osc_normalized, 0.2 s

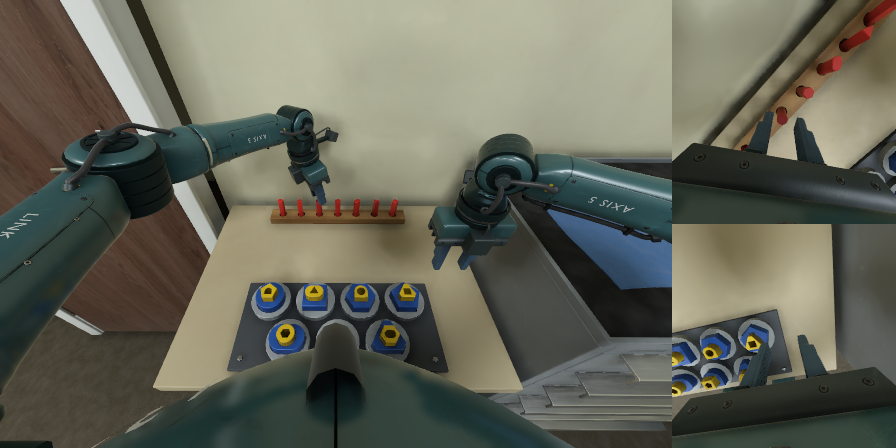R 384 -213 130, -1 0 -100, 0 -100 0, 39. L 627 46 90, 11 -17 -98, -87 -50 -1, 30. Base. Head 0 46. Camera 110 0 514, 70 0 -72, 0 -100 0

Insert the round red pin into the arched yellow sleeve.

[0.076, -0.146, -0.039, 0.000, 0.000, 0.000, 0.30, 0.000, 0.000, 0.000, 0.000, 0.000, 0.000, 0.46, 0.000, 0.000, 0.000, 0.000, 0.000]
